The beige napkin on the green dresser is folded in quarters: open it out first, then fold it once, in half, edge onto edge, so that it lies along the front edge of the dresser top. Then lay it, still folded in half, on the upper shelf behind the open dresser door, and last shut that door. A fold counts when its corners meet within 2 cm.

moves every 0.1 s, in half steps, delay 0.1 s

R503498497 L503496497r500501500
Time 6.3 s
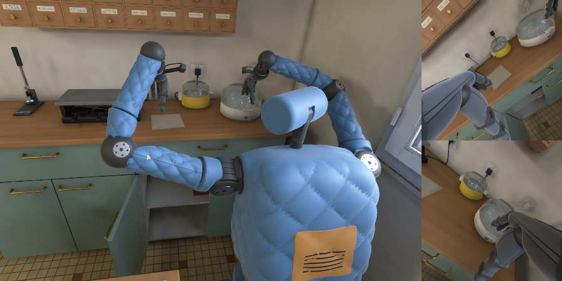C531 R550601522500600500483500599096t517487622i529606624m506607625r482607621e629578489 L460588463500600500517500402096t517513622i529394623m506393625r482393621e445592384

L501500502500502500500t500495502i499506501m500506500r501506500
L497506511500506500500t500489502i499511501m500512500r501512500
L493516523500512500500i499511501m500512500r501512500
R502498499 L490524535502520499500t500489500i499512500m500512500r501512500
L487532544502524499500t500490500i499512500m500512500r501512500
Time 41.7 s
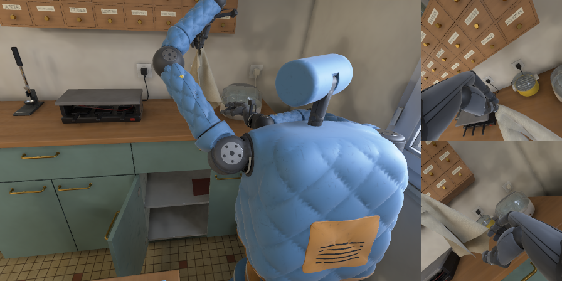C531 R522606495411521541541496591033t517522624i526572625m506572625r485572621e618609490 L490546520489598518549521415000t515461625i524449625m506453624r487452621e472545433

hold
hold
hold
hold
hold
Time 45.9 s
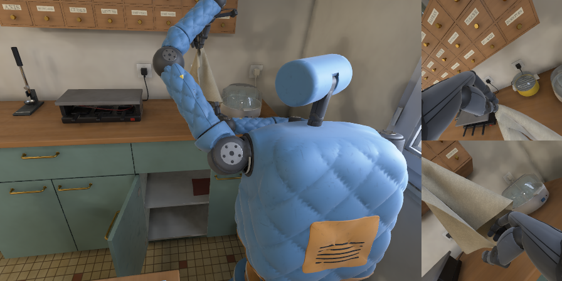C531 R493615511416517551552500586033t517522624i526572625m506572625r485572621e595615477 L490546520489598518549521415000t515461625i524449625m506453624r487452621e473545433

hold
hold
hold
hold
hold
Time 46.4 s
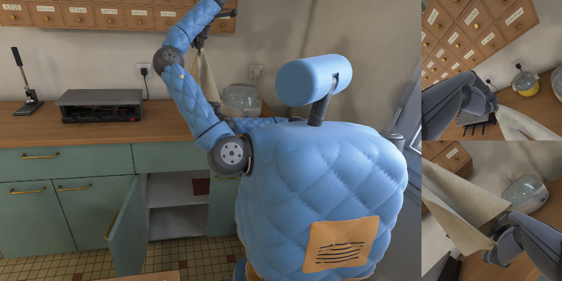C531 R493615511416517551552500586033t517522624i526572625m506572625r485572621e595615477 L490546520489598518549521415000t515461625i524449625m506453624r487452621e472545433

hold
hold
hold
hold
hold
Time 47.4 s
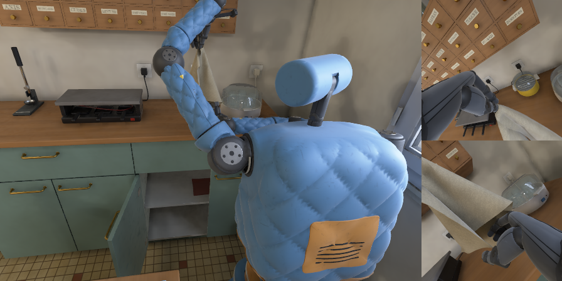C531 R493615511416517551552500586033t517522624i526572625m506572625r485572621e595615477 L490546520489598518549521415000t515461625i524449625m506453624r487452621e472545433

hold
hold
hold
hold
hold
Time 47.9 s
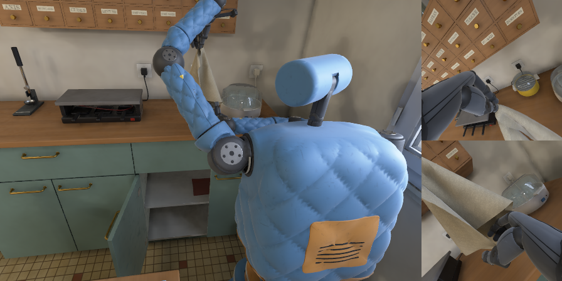C531 R493615511416517551552500586033t517522624i526572625m506572625r485572621e595615477 L490546520489598518549521415000t515461625i524449625m506453624r487452621e472545433

hold
hold
hold
hold
hold
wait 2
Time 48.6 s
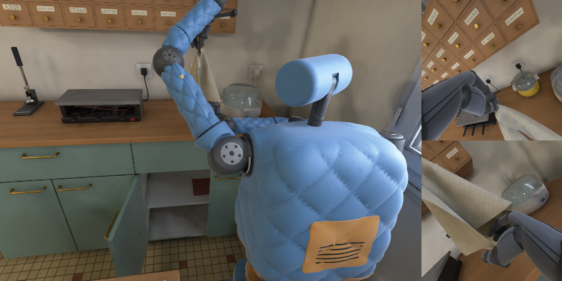C531 R493615511416517551552500586033t517522624i526572625m506572625r485572621e595615477 L490546520489598518549521415000t515461625i524449625m506453624r487452621e472545433

hold
hold
hold
hold
hold
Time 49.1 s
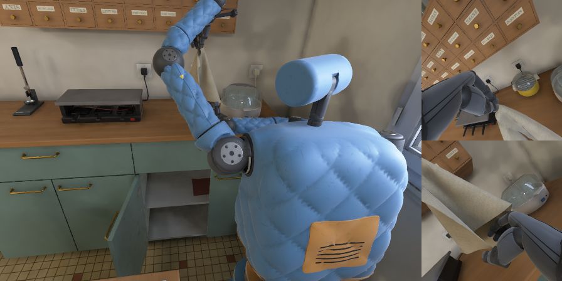C531 R493615511416517551552500586033t517522624i526572625m506572625r485572621e595615477 L490546520489598518549521415000t515461625i524449625m506453624r487452621e472545433

hold
hold
hold
hold
hold
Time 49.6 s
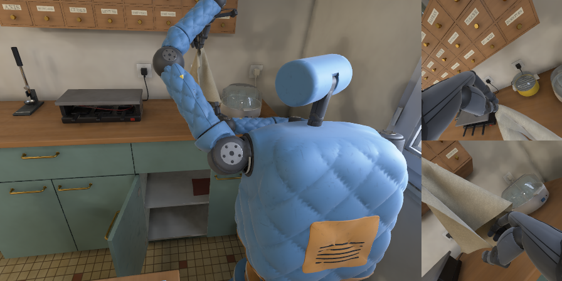C531 R493615511416517551552500586033t517522624i526572625m506572625r485572621e595615477 L490546520489598518549521415000t515461625i524449625m506453624r487452621e472545433

hold
hold
hold
hold
hold
hold
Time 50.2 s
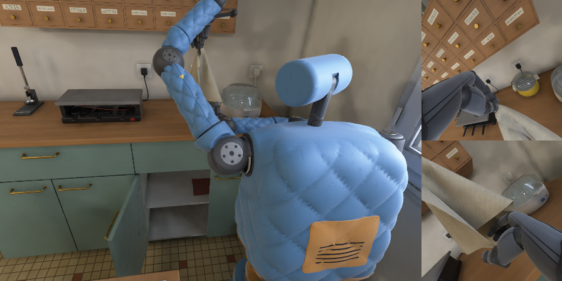C531 R493615511416517551552500586033t517522624i526572625m506572625r485572621e595615477 L490546520489598518549521415000t515461625i524449625m506453624r487452621e472545433

hold
hold
hold
hold
hold
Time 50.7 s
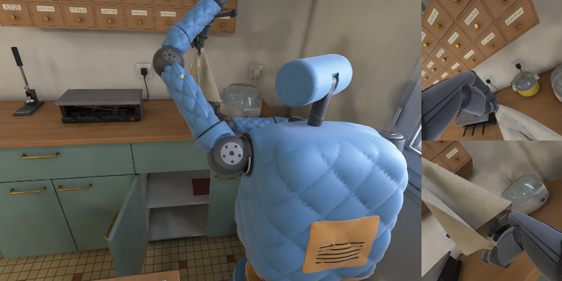C531 R493615511416517551552500586033t517522624i526572625m506572625r485572621e595615477 L490546520489598518549521415000t515461625i524449625m506453624r487452621e472545433

hold
hold
R503494497
R505490494
R505486490
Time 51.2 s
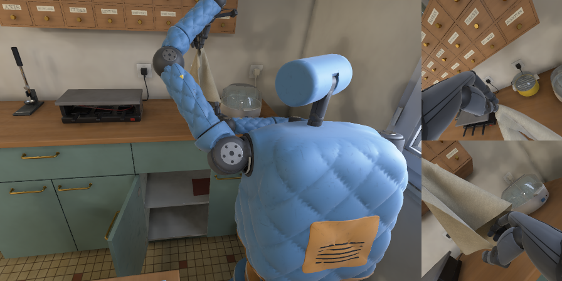C531 R493615511416517551552500586033t517522624i526572625m506572625r485572621e595615477 L490546520489598518549521415000t515461625i524449625m506453624r487452621e472545433

R505484490
R505486490
R504488492
hold
hold
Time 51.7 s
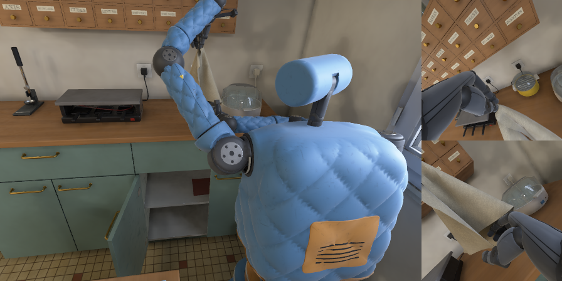C531 R494612509416517551552500586033t517522624i526572625m506572625r485572621e595614478 L490546520489598518549521415000t515461625i524449625m506453624r487452621e473545433

hold
Rt500505500i500495500m500494500r500495500
Rt500506500
Ri500495500m500494500r500495500
Rt500505500i499495500m500494500r500495500
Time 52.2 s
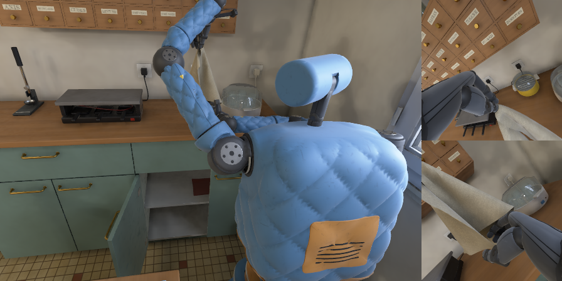C531 R494612509416517551552500586024t517526624i525568625m506567625r486568621e595614478 L490546520489598518549521415000t515461625i524449625m506453624r487452621e472545433

Rt500504500i500495500m500494500r500495500
Rt500505500i499495500m500494500r500495500
Rt500505500i499494500m500494500r500494500
Rt500505500i499494500m500494500r500495500
Rt500505500i499494500m500494500r501494500
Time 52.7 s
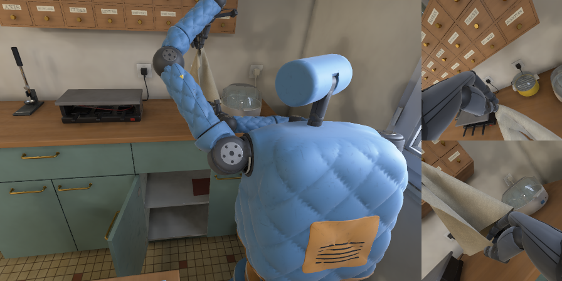C531 R494612509416517551552500586010t517533624i525560625m506558625r486561621e595614478 L490546520489598518549521415000t515461625i524449625m506453624r487452621e472545433

Rt500505500i499494500m500493500r501494500
Rt500505500i499494500m500493499r501494500
Rt500505500i499494500m500493499r501494500
Rt500506500i499493499r501494500
Rt500507499r500495500
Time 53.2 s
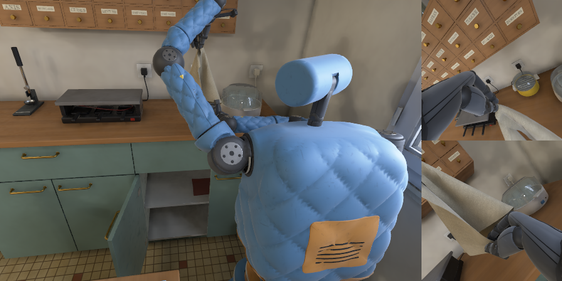C531 R494612509416517551552500586000t517538624i524553626m506550625r487552621e595614478 L490546520489598518549521415000t515461625i524449625m506453624r487452621e472545433

Rt500506499i500496499
Rt500511496i499493497m500496498
Rt501516494i499490496m500495497
Rt502518494i499488496m500494497
hold
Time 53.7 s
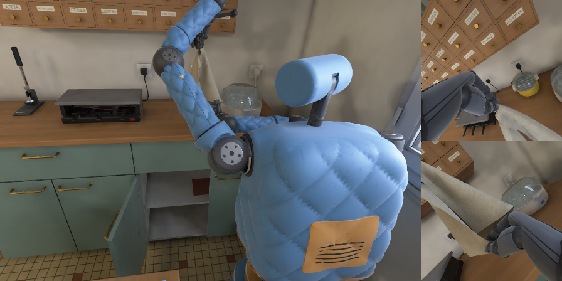C531 R494612509416517551552500586000t517539624i524552625m506549625r487548621e595614478 L490546520489598518549521415000t515461625i524449625m506453624r487452621e472545433

hold
hold
hold
hold
hold
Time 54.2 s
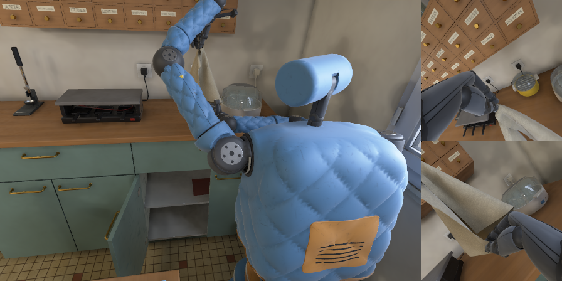C531 R494612509416517551552500586000t517539625i524552625m506549626r487548621e595614478 L490546520489598518549521415000t515461625i524449625m506453624r487452621e472545433

hold
hold
hold
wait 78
R510492497499496496500 L499498496
R517486495499492490500 L493498492501502497500
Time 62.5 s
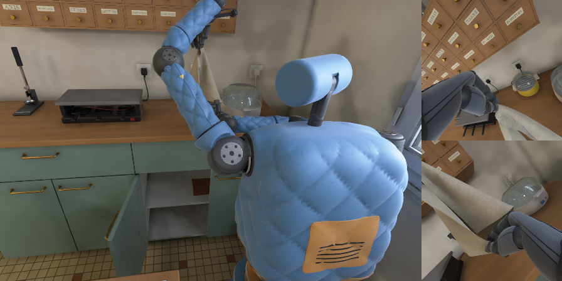C531 R494612509415518550551500586000t517539625i524552626m506549626r487548621e595614478 L490546519489598518549521415000t515461625i524449625m506453624r487452621e472545433

R529476493497488482500 L485500486502504493500
R537470492497482476500e546470534 L477502480501506491500
R541464491496478474500e556454539 L474504479501508491500
R543464491495478472500e558432536 L474504479503508491500
R545464490495478470500e560414531 L474506479503508491500
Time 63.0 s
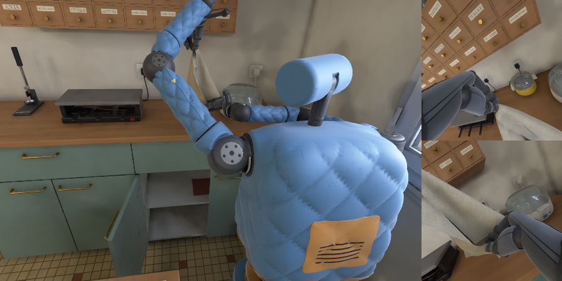C531 R503606507414536536537494593000t517539625i524552626m506549625r487548621e605607485 L484547516497598520546519413000t515461625i524449625m506453624r487452621e466548429

R544462488495476470500e560406523 L472506477501508491500
R541462489497476470500e559412515 L474506477501508491500
R537462492497476470500e553432509 L478508477501506491500
R534462494499476471500e543448503 L481514474501506491500
R531460492502476472500t502517494 L485518473501506491500
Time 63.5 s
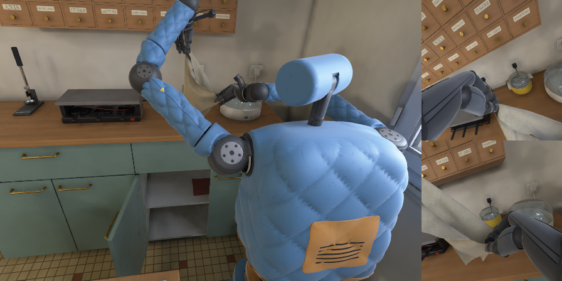C531 R513598504422560517513490599000t517539625i524553626m506549625r487548621e621584491 L477550510506597522541517411000t515461625i524449625m506453624r487452621e457554422

R527458494504476472500 L487518473503506489500
R527458494504474472500 L488518474503506489500
R527460494504474472500 L487520473501506491500
R525460494504476472500 L487520473501506491500
R525458492504476472500 L487520473501504491500
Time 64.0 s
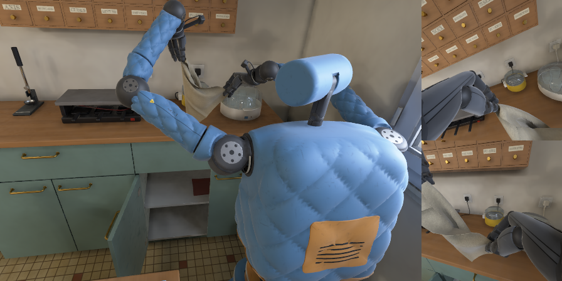C531 R521588502439579502487487598000t517539625i524553626m506549625r487548621e629573490 L473556503517596523538515409000t515461625i524449625m506453624r487452621e449562415

R525458492504474474500 L487520473501504491500
R527460492504474474500 L488520474501506491500
R525462492504476474500 L490520476501506491500
R521464493508476472500 L495520477503506489500
R517466493511476474500 L500522479503506489500
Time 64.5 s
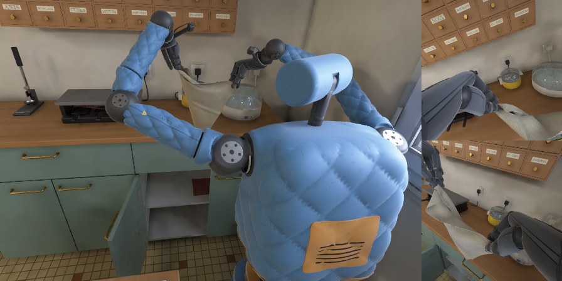C531 R528578500461592494462490592000t516540625i524553626m506549625r487548621e630565487 L470562497526594524534514407000t515461625i524449625m506453624r487452621e444570407

R512470492513476475500 L507524481501504491500
R508472493516474476500 L514524483501504491500
R508474493516474476500 L516524484501504489500
R508474491516474478500 L514524485501504489500
R508474491516476478500 L514524483501506489500
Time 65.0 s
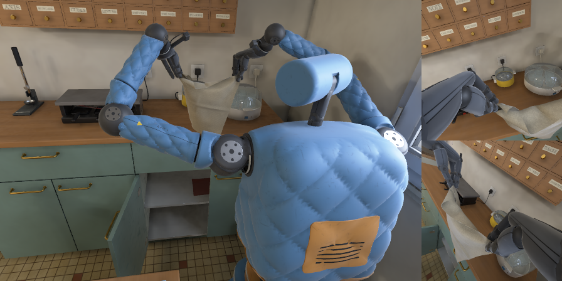C531 R531571499485599500439490578000t516540625i524553626m506549625r487548621e626558483 L472570493536590524532512406000t515461625i524449625m506453624r487452621e441577400

R508474493516476476500e481476479 L514526485501506489500
R508474493516474476500 L514526485501504491500
R508474491516474478500e482472476 L514526485501504491500
R508474491516476478500e489464470 L514524485501504489500
R508474491516476478500e489460464 L515524483501506489500
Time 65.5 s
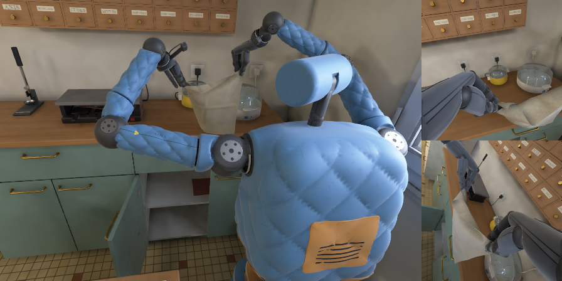C531 R533565498505599514420496560000t516540625i524553626m506549625r487548621e622551477 L475577489546586523529510405000t515461625i524449625m506453624r487452621e439584394

R508476491516474478500e491462463 L516524484501506489500
R508478493516474478500e491466465 L515526487501504489500
R510480493517474482500e497472471 L520524490501504489500
R508484491519474486500e503482482 L522524491503506489500
R508486491522472489500e510488491 L525526494503506489500
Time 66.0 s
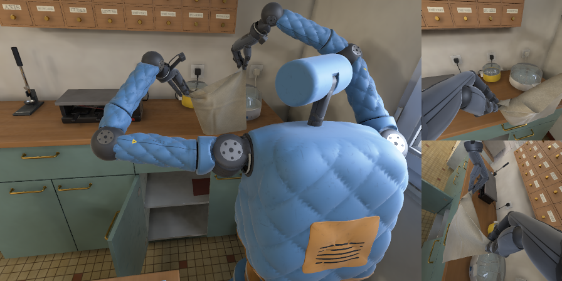C531 R535559497518593532408504539000t516540625i524553626m506549625r487548621e620541467 L480585486555580522525509404000t515461625i524449625m506453624r487452621e438589389

R506488492522470491500e514492498 L526524496502506487500
R506490492523470493500 L527524498502506487500
R506490494521472493500 L527524498504506486500
R508492493520472492500 L526524496504506486500
R508492491522472491500 L526526496502506487500
